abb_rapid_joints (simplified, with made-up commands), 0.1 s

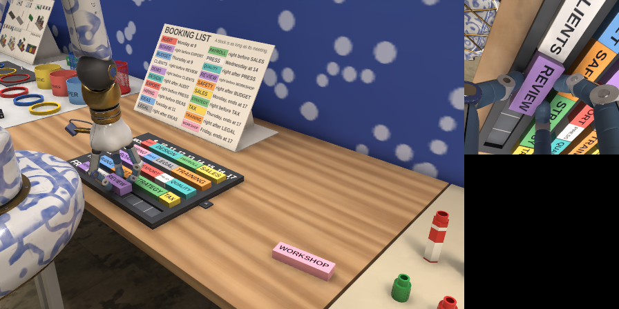R joints -20 35 0 137 -6 2 26, 371 115 38, 11 4 -99, 99 -1 11, 32, tips 0 -29 147, 18 12 147, -18 12 146. Torso joints 566. Base. Camera -74 -643 514, 65 61 -44, 69 -73 1
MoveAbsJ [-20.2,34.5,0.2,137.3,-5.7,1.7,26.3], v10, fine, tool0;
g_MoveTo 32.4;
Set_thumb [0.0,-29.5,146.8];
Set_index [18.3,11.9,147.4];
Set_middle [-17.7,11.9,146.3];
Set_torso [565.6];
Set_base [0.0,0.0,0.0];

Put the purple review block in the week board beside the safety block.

MoveAbsJ [-20.3,34.7,0.2,137.5,-5.7,1.3,26.3], v10, fine, tool0;
g_MoveTo 17.5;
Set_thumb [0.0,-19.4,143.3];
Set_index [17.6,6.2,146.4];
Set_middle [-16.5,5.6,144.8];
Set_base [-0.2,0.0,0.0];
